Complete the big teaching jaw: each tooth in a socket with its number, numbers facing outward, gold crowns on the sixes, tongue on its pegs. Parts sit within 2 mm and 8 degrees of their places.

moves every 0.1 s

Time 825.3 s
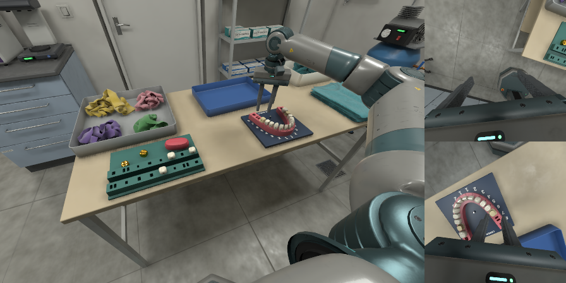C544 R553606407501600501403500525035e614552348 L362567267500600499569500573128e340535193 E472544

R439501464499519501500
R438500462500519501500
R438500461500519501500
R437500461499518501500
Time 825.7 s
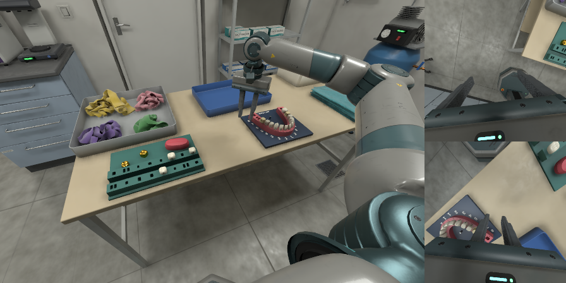C544 R533607395500600501411500546035e606552353 L362568267500600499569500573128e340535192 E472544

R437500461499518501500e461497520
R439499462499518500500
R440499462500519500500
R440499463500519501500
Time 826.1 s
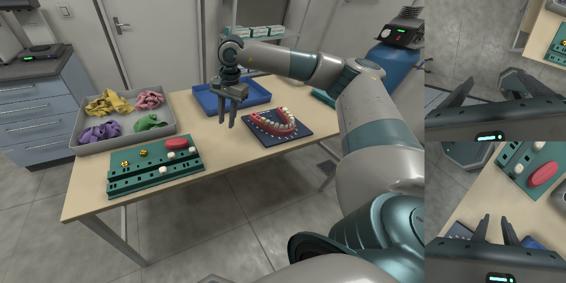C544 R512606383501600501423500564035e593550359 L362567267500600499569500573128e340535193 E472544

R439500463500519501500
R438500463499519501500
R437499463499519501500e440495514
R437498463499519501500e439494512 Le500499502
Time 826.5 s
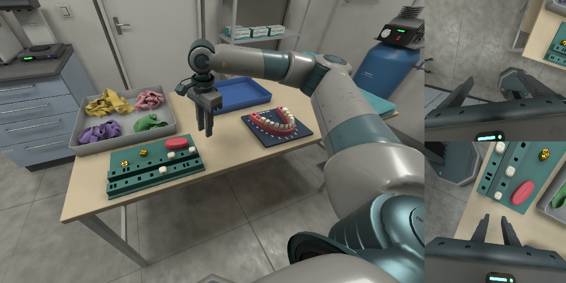C544 R491606371501600500439500579035e575550365 L362567267500600499569500573128e340534193 E472544

R438498464500518501500
R441498465500517501500
R447503468500516501500
R458507474500513501500
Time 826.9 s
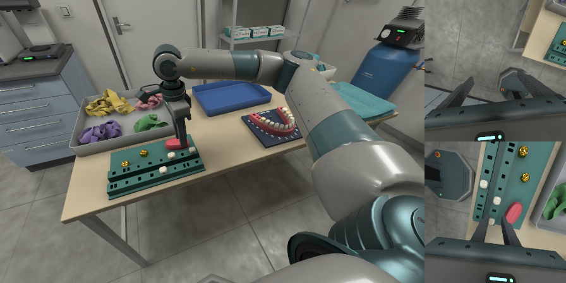C544 R471607359501600500456500590035e555549368 L362567267500600500569500573128e341535192 E472544

R471511482500509501500
R485512490500505501500
R494511496
R500509499500501500500
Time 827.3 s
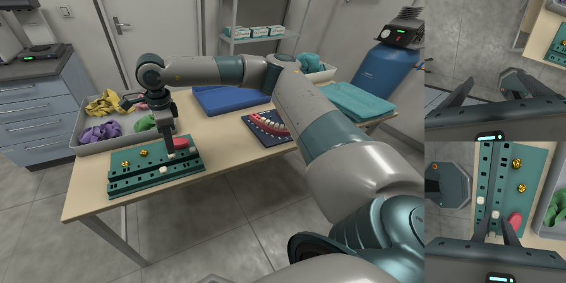C544 R463610355500600500464500593035e547551368 L362567267500600500569500573128e341535193 E472544

R501507500
R501505500
R501503500
R501501499
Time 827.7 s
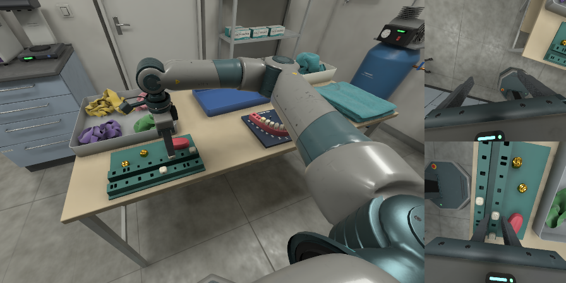C544 R463613355501600500464500593035e547552368 L362567267500600500569500573128e341535192 E472544

R501500499
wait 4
R502500500
R503500500
hold
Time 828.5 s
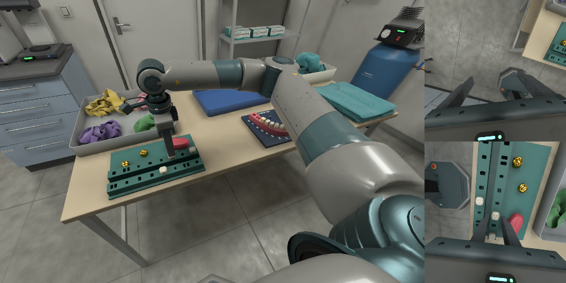C544 R463613355500600500464500593035e547552368 L362567267500600500569500573128e341535192 E472544

R502499500
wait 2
R501503500
R500508500
R500515499
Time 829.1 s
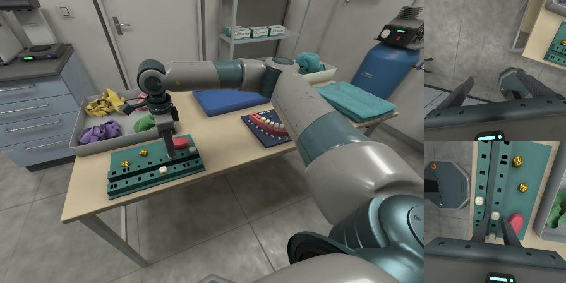C544 R463614355500600500464500593035e547553368 L362567267500600500569500573128e341535193 E472544

R500519499
R501518499
R502512500
R502506500
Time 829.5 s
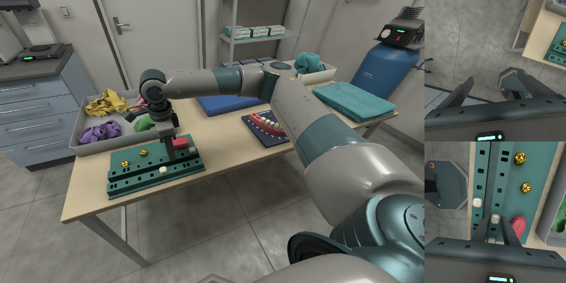C544 R463620355501600500464500593035e547556368 L362567267500600500569500573128e341535192 E472544

hold
hold
R501500499500500500465
hold
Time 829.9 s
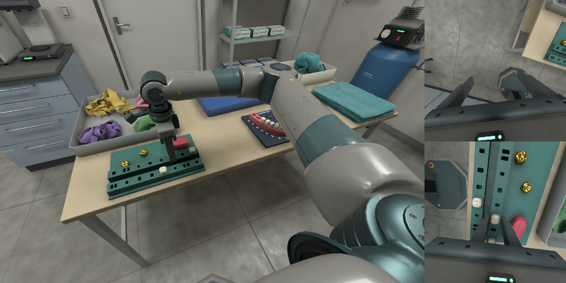C544 R463621355500600500464500593025e547557368 L362567267500600500569500573128e341535192 E472544

hold
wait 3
R502492500
R502484500500501501500
R502470499500503501500
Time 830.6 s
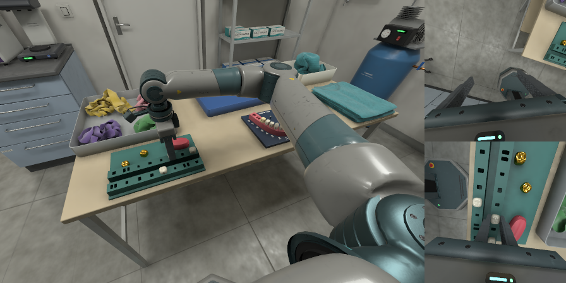C544 R463619355500600500464500593025e547556368 L362567267500600500569500573128e341535192 E472544

R504460499500505500500
R509455503500509500500
R517458509500513500500
R532467518500518500500e531481499
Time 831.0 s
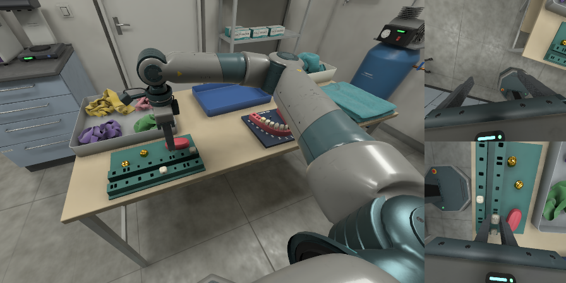C544 R466606356500600500473500596025e550548368 L362567267500600500569500573128e341535193 E472544

R546477526500520500500e544487498
R557488531500522500500e553494496
R561494533500523500500e557500494
R560497535500523500500e557500491
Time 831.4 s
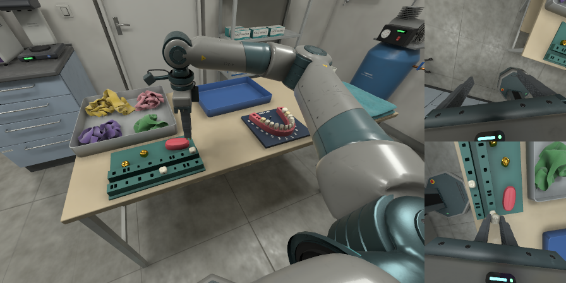C544 R482600366500600500497500600025e566546366 L362567267500600500569500573128e340535192 E472544

R558497537500523500500e551502490
R558498538500523499500e549501488
R559499537500523499500
R560501537500524499500
